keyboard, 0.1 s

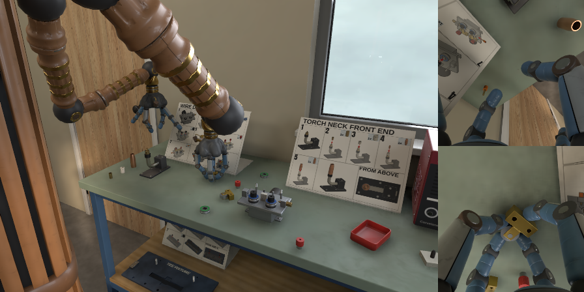R -39 588 1192, 0 100 0, 100 0 -6, 23, tips 0 -19 179, 38 0 178, 0 24 179, -26 1 179. L -324 440 1445, 0 100 0, -44 0 -90, 51, tips 0 35 179, 145 0 158, 0 -35 179, -145 0 158. Base. Camera 606, 0 35 94, 100 1 0

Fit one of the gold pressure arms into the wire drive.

R> r4 s1 x15 ring -1 -1 -1
